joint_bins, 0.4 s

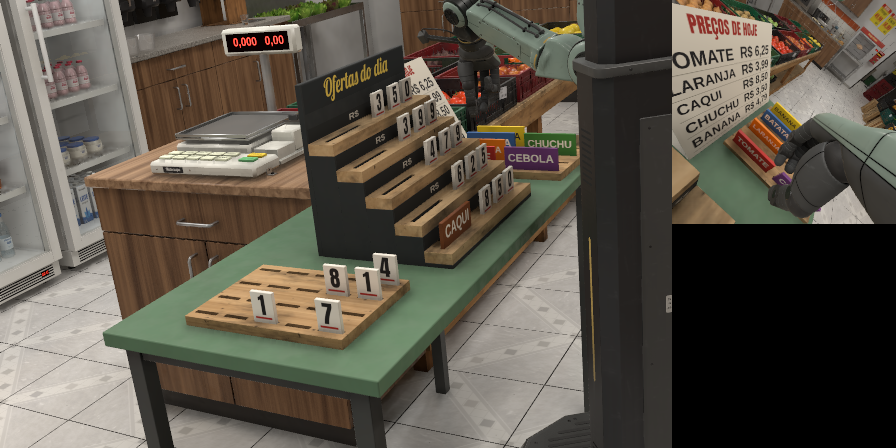R joints -36 -2 117 -29 -99 56, 459 169 963, -8 4 -100, 87 -49 -9, 28, tips 20 33 149, 31 79 150, 8 80 150, -13 48 80. Torso joints 787. Base. Camera -1482 641 1391, 95 -6 -32, -10 -99 -13

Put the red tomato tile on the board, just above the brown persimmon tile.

145 149 78 124 148 154 62 128 128 128 128 128 128 128 128 128 128 128 128 128 128 128 128
